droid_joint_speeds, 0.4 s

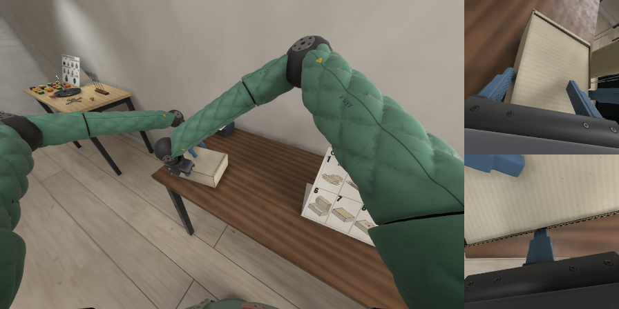R joints 106 -2 -120 105 -98 68 -51, 631 213 70, 28 -11 -95, -36 -93 0, 0. L joints 89 45 -106 89 -41 73 -75, 764 172 93, -44 -59 -68, -90 34 29, 91. Torso joints 658. Base. Head 0 41. Camera 149 5 624, 74 0 -67, 0 -100 0

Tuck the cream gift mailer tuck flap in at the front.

[0.00, 0.00, 0.00, 0.01, 0.01, 0.01, 0.02, 1.00, 0.00, -0.01, 0.00, 0.01, -0.01, -0.01, 0.00, 0.18, 0.000, 0.000, 0.000, 0.000, 0.00, 0.00]
